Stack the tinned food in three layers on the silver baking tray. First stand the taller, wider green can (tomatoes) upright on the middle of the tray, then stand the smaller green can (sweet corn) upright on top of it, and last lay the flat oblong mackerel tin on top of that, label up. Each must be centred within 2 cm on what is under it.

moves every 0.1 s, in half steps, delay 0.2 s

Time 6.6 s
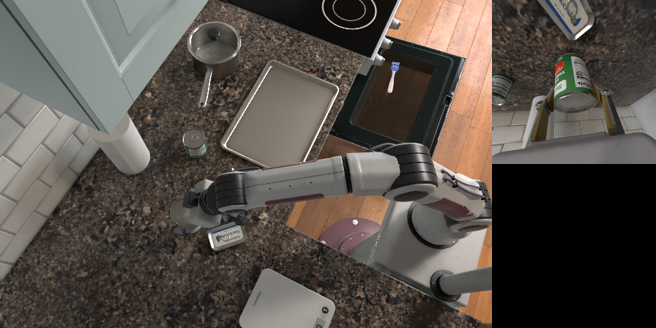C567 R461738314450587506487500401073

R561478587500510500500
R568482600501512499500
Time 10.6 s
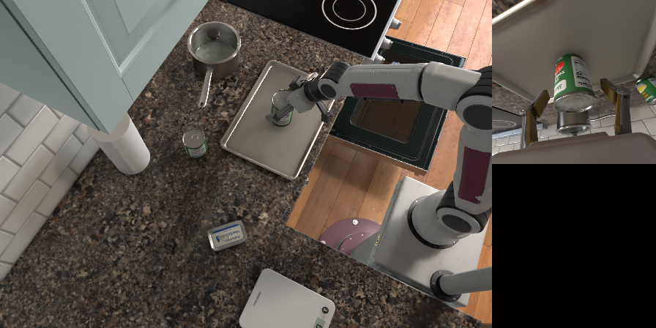C567 R530749407459587529442500419121

R506488495
R513470488
R524442482500504500500
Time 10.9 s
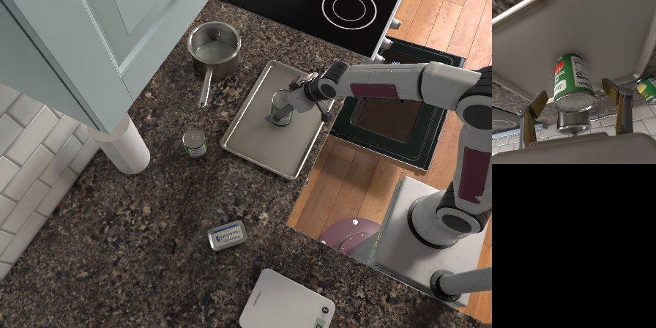C567 R530749407459587529442500419121

R520420471501506501500
R498408453501510501500
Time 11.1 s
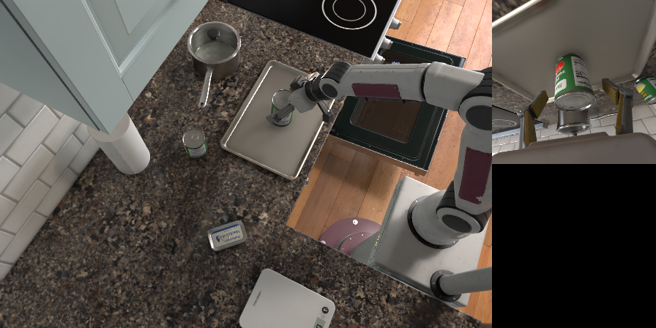C567 R531748406459587529442500419121

R467414436501512501500
R439432428501516501500
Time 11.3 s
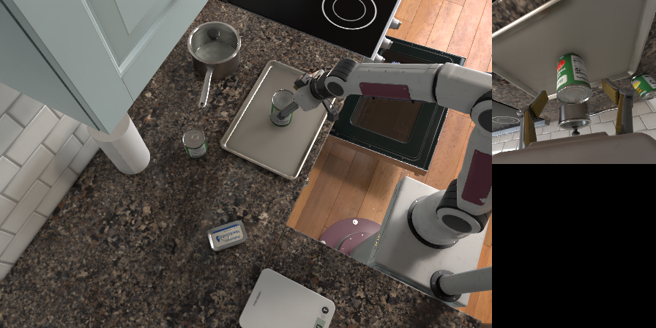C567 R533743404460586530441500420121

R419456427501516501500
R401478428503514503500
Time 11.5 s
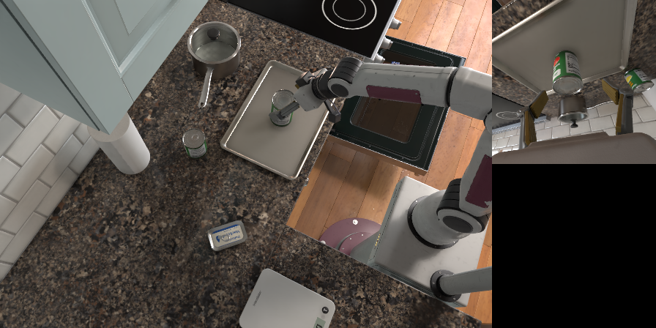C567 R531733398460586532438500422121

R388496431503508503493
R379510439504500504500
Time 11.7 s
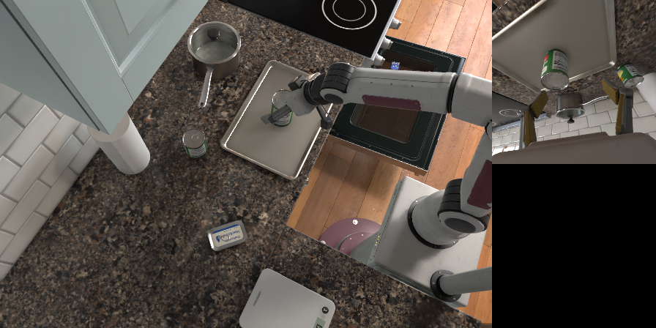C567 R525728392461586535434500425121

R376518447502494506500
R374522454502488506500
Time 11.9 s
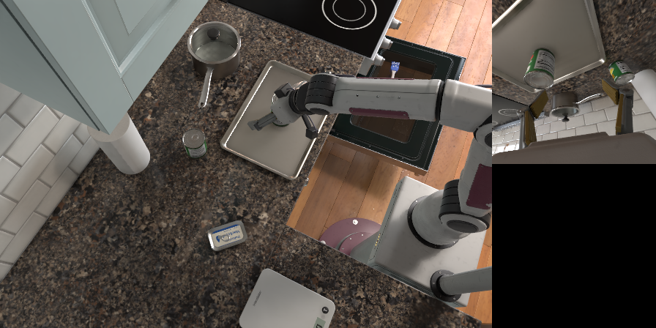C567 R515727386462585537431501428121

R373524460502486506500
R373530466502486506500
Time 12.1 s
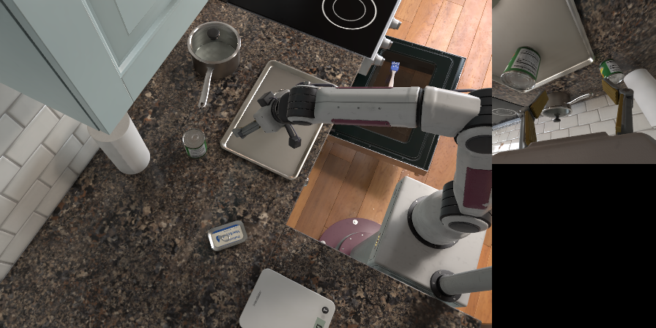C567 R504728381461584537432501427121

R377536470502486506500
R387542478
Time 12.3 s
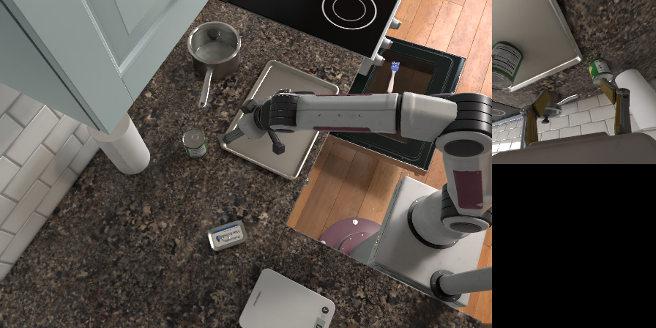C567 R493730377459584536434501424114

R406544485501492504500
R432538493
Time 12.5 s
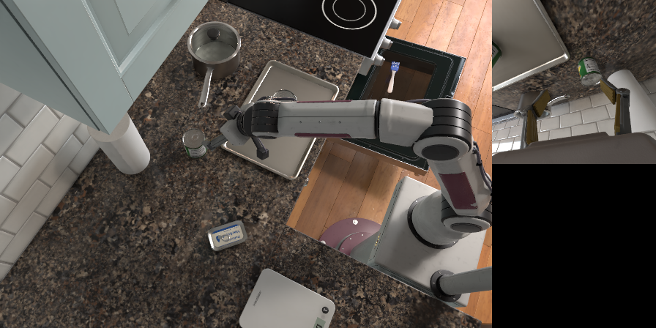C567 R482733374457583535437501422114

R460528501
hold
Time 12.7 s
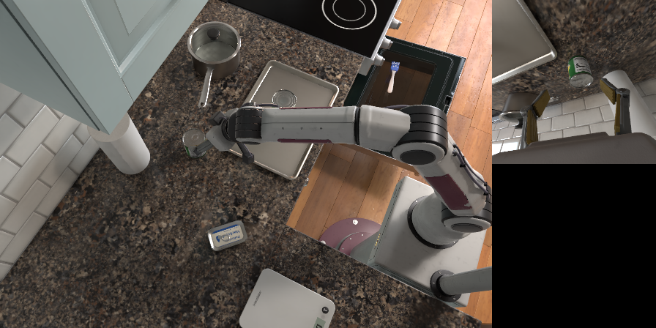C567 R473737373456583535439500421114

R493506501
hold
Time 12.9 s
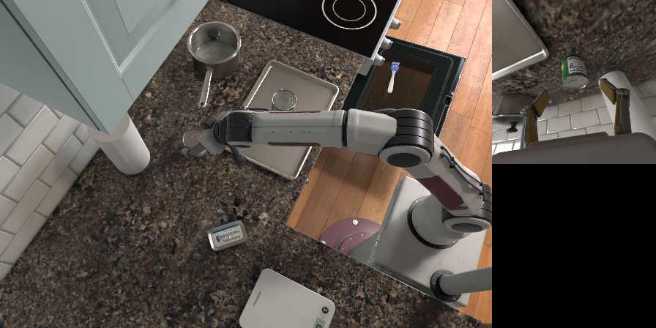C567 R468740372455582534440500420114

hold
hold
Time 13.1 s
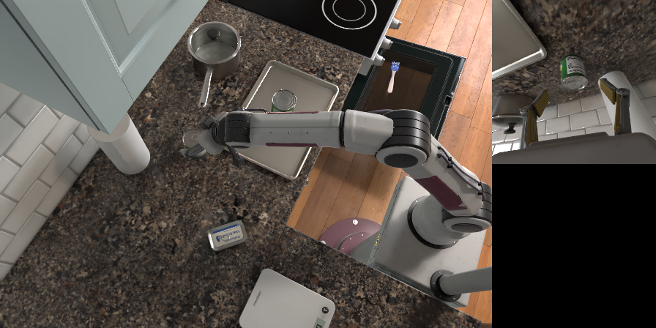C567 R467741373454582534440500420114

R496510504
R490522506
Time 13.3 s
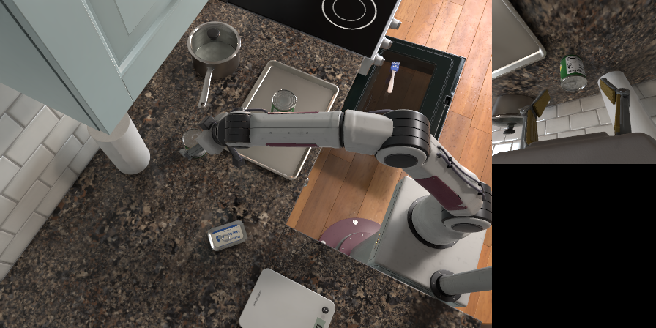C567 R467741373454582534440500420114

R481542512
R475556514
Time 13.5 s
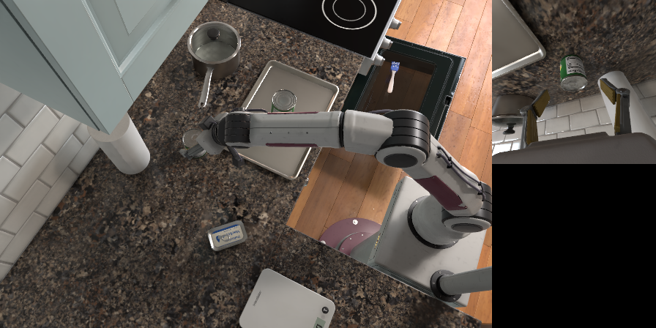C567 R467742373454582534440500420114

R475564517
R478558517
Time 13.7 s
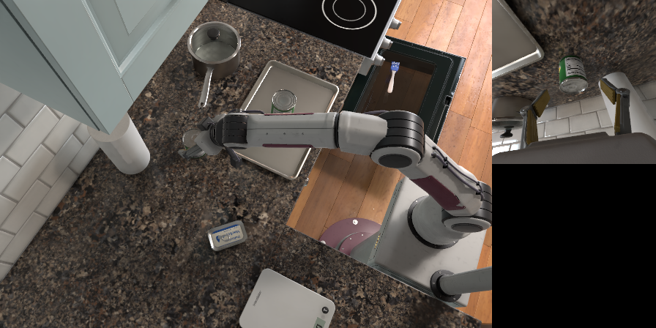C567 R465745374454582534440500420114

R484546515
R487534512
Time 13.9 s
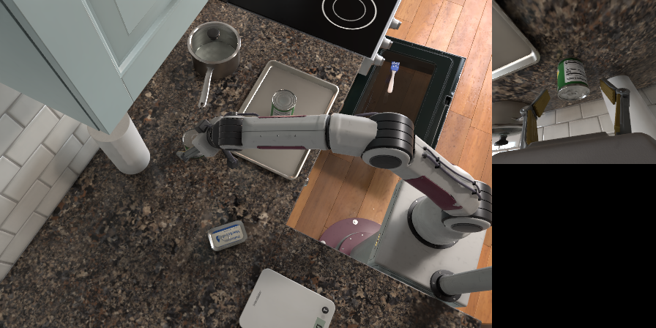C567 R463751375454582534440500420114

R493520507
hold
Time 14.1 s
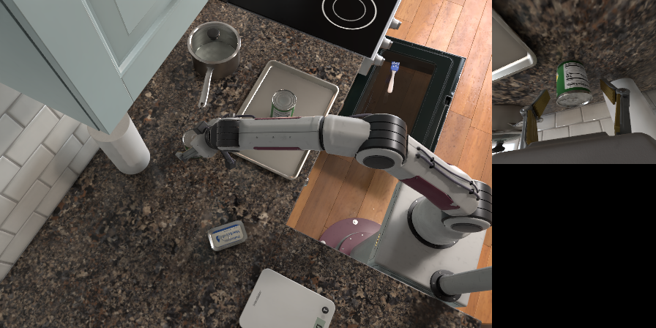C567 R461755377454582534440500420114

R500502500
R500500500500498500460
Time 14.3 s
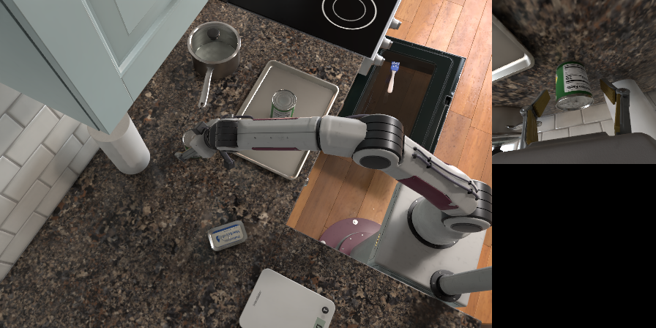C567 R461757377454582534440500420114

R500498500500498500460
R500500500500500500460
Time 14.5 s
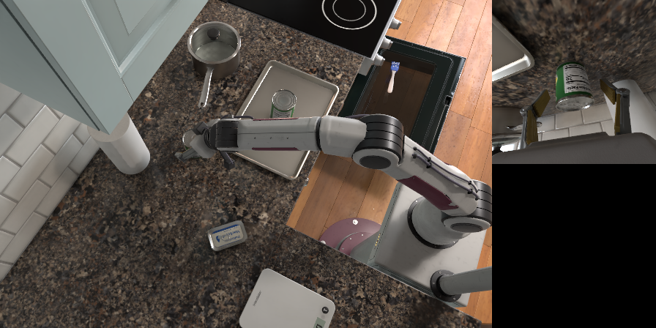C567 R461757377454582534440500420114

hold
R499500499500500500460
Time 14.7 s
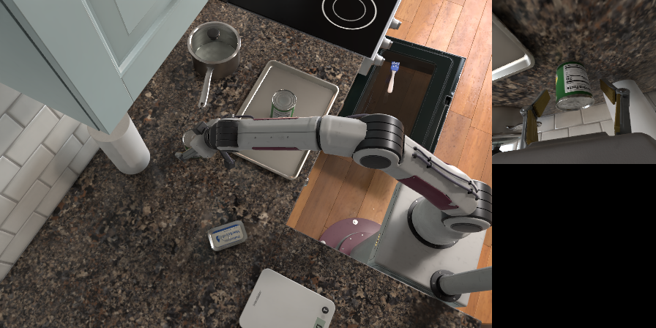C567 R461757377454582534441500420109

R500500500500500500479
hold
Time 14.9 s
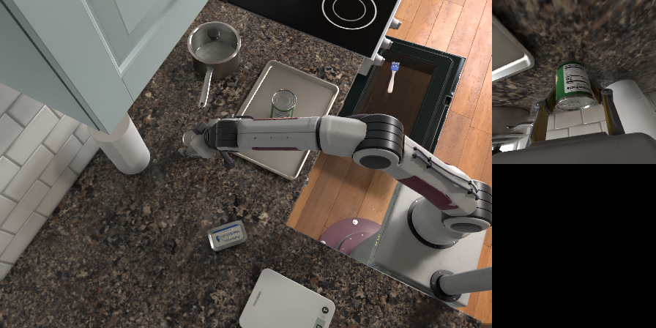C567 R461757377454582534440500420074

hold
hold
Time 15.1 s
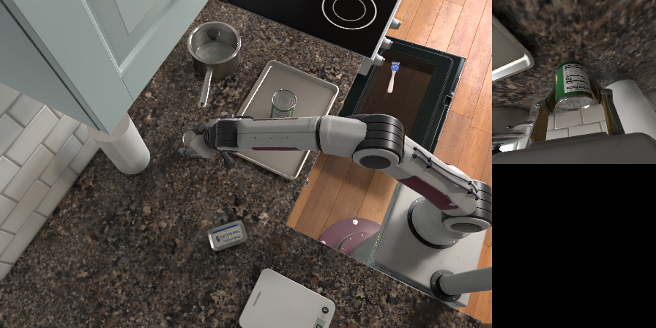C567 R461757377454582534440500420074

hold
R500498500
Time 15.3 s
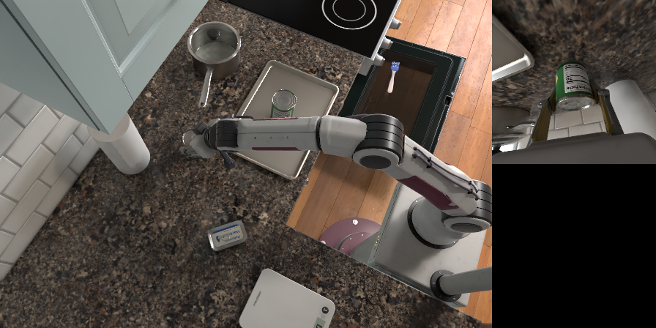C567 R461757377454582534440500420066

R499486499
R497470500
R501444501500498500500
R505426503500496500500
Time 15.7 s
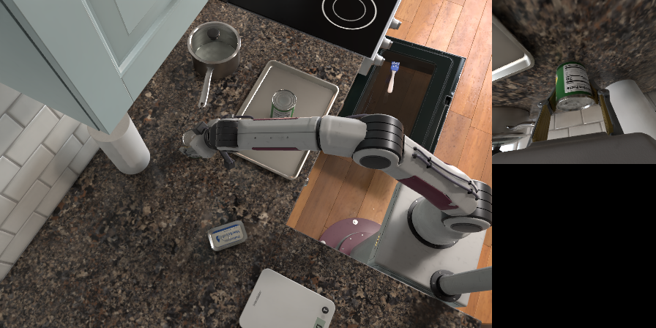C567 R461757377454582534440500420066

R511424503
R511440501500496500500
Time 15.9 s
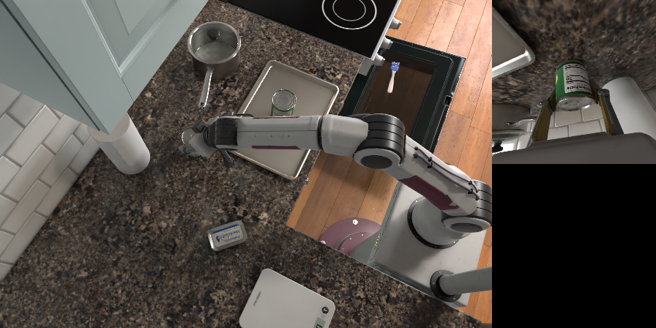C567 R461754377454582534440500420066

R507466499
hold
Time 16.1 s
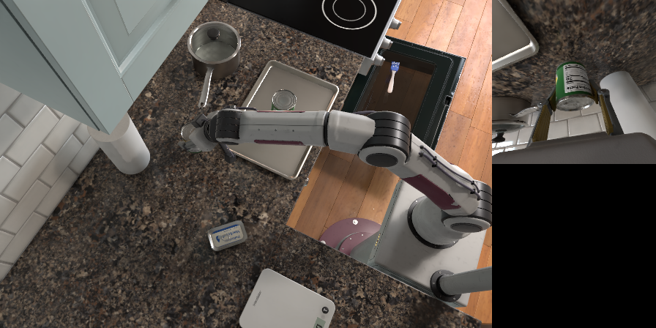C567 R461746378453582533442500419066

R500496500
hold
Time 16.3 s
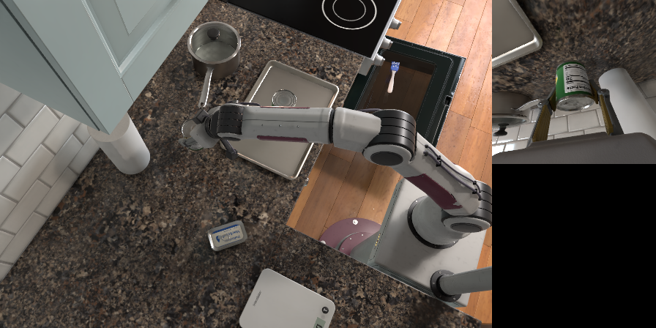C567 R462743378453582533442500418066

hold
R507486502
R517472504
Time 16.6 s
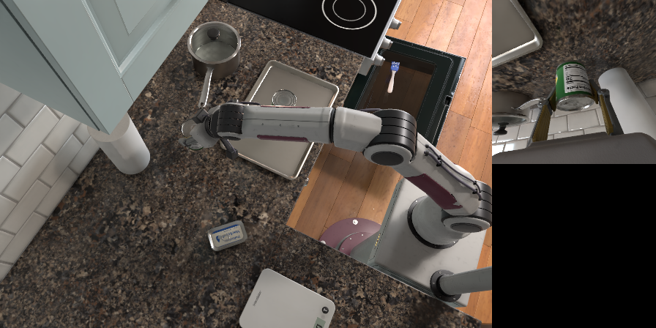C567 R462742378453582533443500418066

R534452508
R552440510500498500500
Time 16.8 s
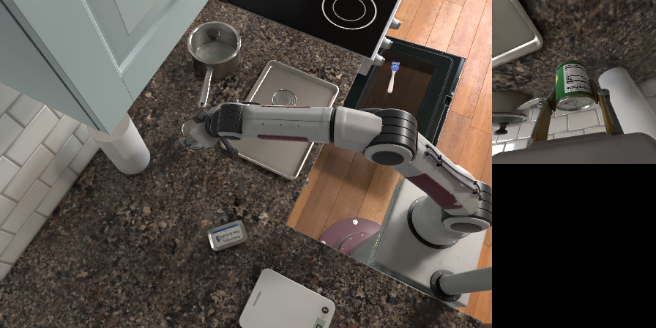C567 R463741378453582533443500418066

R576434516
R595440523499496499500
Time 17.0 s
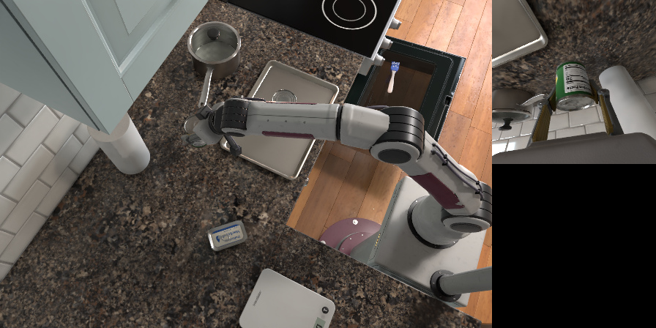C567 R465738378453582533443500418066

R610454531499496499500
R617466538499496499500
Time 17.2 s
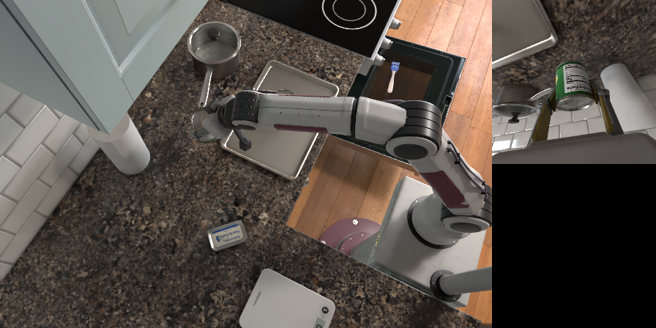C567 R473731380452582533443500418066

R622476541500496497500
R623482545500496497500
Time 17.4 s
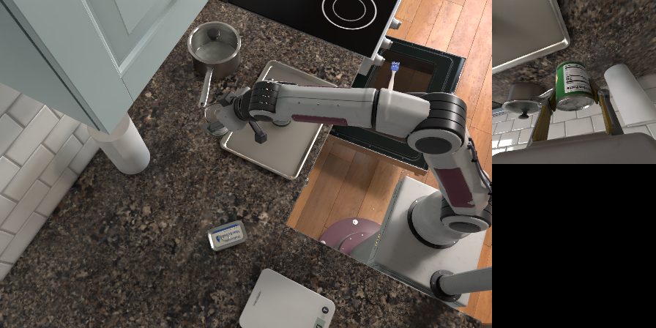C567 R483727383452582532445500417066

R622484550
R614484556
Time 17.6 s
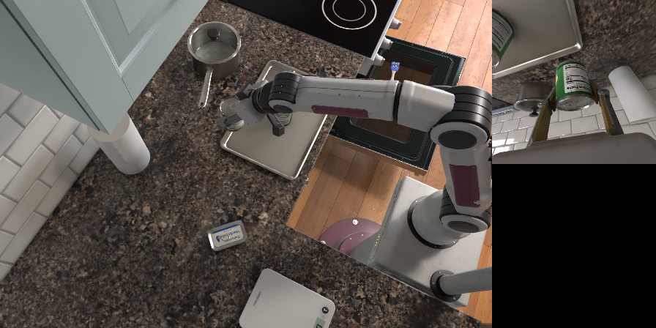C567 R493725386451582531446500416066

R610484560500504500500
R607486563500506500500
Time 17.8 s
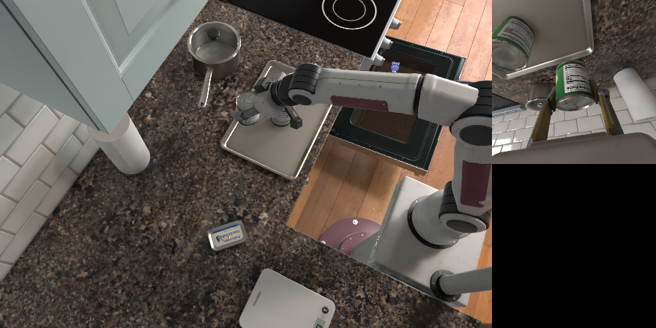C567 R504724391451582531447500415066

R597496564500508500500
R584508562500510497500
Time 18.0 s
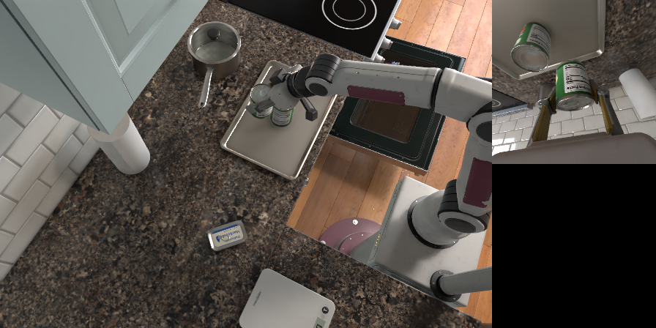C567 R514723396451582531446500416066

R560524546500508497500
R537534529
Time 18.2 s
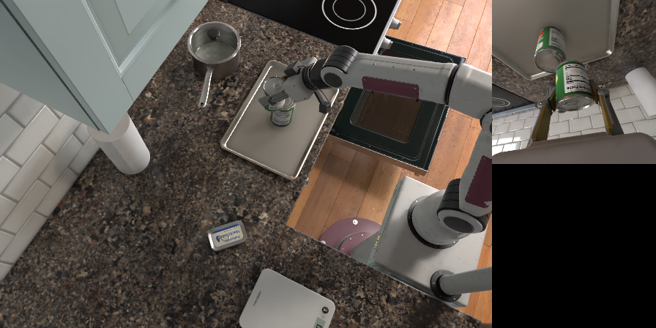C567 R522723402452581532444499417066

R516534512
R508526503500502500500
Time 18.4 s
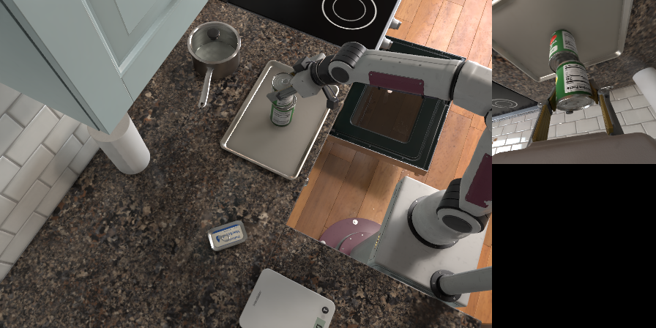C567 R528725406453582533442500418066

R504514499
hold
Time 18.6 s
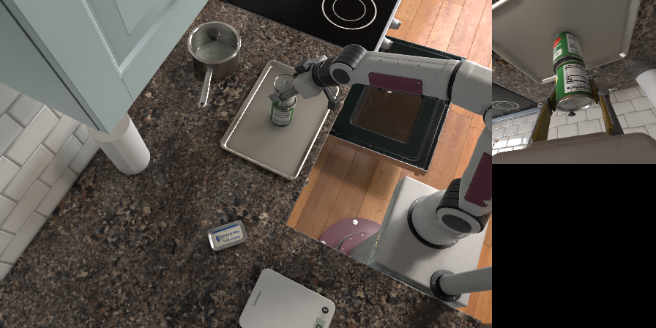C567 R529728407453582533442500419066

hold
R500498500
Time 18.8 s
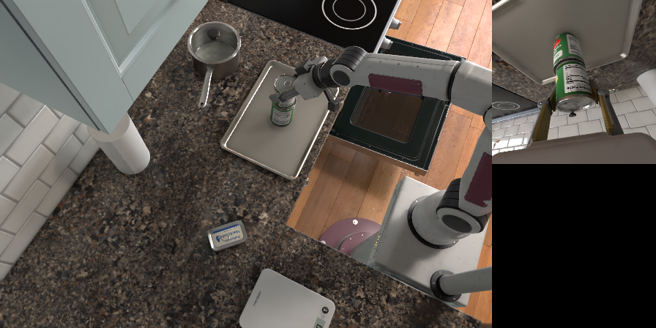C567 R529729407453582534441500419066

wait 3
R500500500500500500540
R500500500500500500540
R500500500500500500540
R500500500500500500540
